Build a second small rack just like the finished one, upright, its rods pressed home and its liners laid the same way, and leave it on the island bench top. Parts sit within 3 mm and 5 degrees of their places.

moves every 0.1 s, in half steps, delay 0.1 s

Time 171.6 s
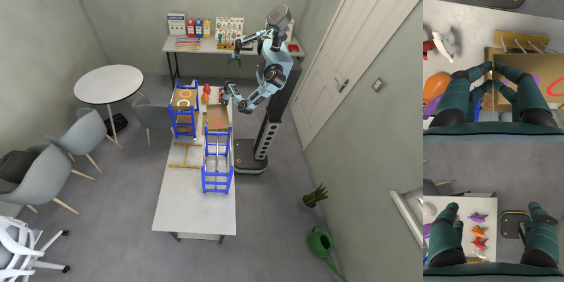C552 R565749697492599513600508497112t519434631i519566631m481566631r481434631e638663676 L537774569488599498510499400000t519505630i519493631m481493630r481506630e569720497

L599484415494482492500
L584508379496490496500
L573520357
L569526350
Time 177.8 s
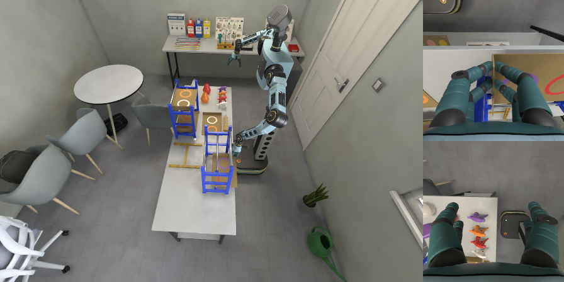C552 R565749697492599514600508497112t519434631i519566631m481566631r481434631e638663676 L549799447483598496497495400000t518506630i519493630m481493630r481506630e598681431

L502502500
Lt500491496i501517491m501516492r501484492
Lt501500500i500501500m500499500r500499500
Lt500502500i500498500m500498500r500502500
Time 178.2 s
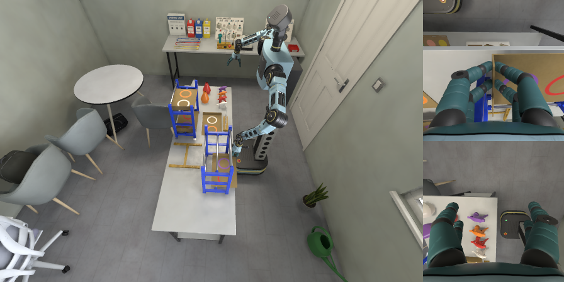C552 R565749697492599514600508497112t519434631i519566631m481566631r481434631e638663676 L549799447482598496497495400000t518506630i519493630m481493630r481506630e598681431

Lt500504500i500496500m500496500r500504500
Lt500507500i500494500m500494500r500507500
Lt500507500i500493500m500493500r500507500
Li500496500m500496500r500505500
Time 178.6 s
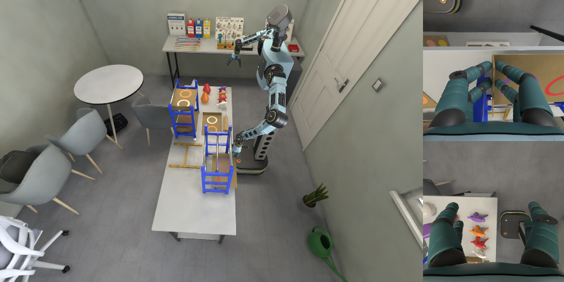C552 R565749697492599514600508497112t519434631i519566631m481566631r481434631e638663676 L549799447483598495497495400006t518511631i519489631m481489630r481510631e598682431

Lt500502500
L510500500
L526498499
L550496498
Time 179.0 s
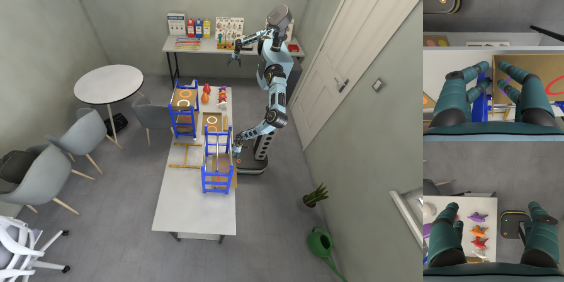C552 R565749697492599514600508497112t519434631i519566631m481566631r481434631e638663676 L550799447483598495497495400014t518515631i519485631m481485631r481515631e598681431

L576494497
L590496487
L589500471502500500500
L571502466
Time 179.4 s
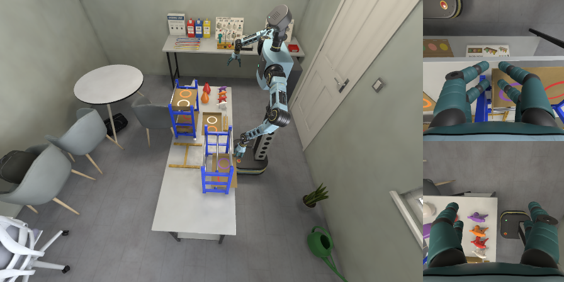C552 R565749697492599514600508497112t519434631i519566631m481566631r481434631e638663676 L559799446482598495497495400014t518515631i519485631m481485631r481515631e600677429

L543502475
hold
L508500494e512500500
Le516504499
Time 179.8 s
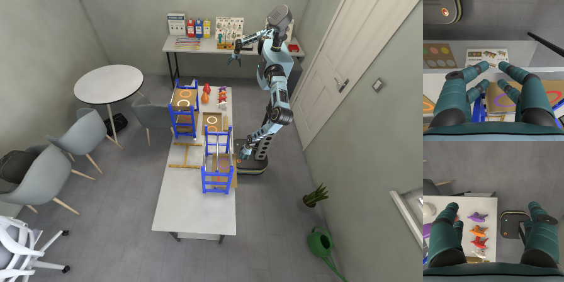C552 R565749697492599514600508497112t519434631i519566631m481566631r481434631e638663676 L568799442482598496497496400014t518515631i519485631m481485631r481515631e602674429

hold
Le520506501
Le522508501
Le530512503
